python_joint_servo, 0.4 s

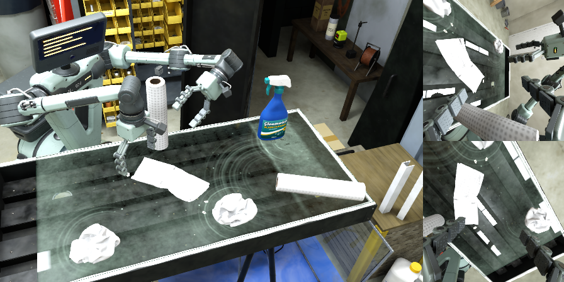R joints 136 36 -120 65 -57 105 -152, 594 -289 1091, 0 0 -100, -7 -100 0, 116. L joints 98 10 -61 43 -51 96 -152, 623 -75 1109, -29 -79 -53, -18 -50 84, 116. Torso joints 274. Camera 1117 -935 1903, -31 68 -67, 89 45 4
right.servo_j([2.372, 0.623, -2.092, 1.132, -0.999, 1.839, -2.659])
right.gripper.move(0.116)
left.servo_j([1.719, 0.174, -1.059, 0.743, -0.893, 1.676, -2.651])
left.gripper.move(0.116)
torso.move(0.274)

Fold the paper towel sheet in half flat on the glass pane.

finish()
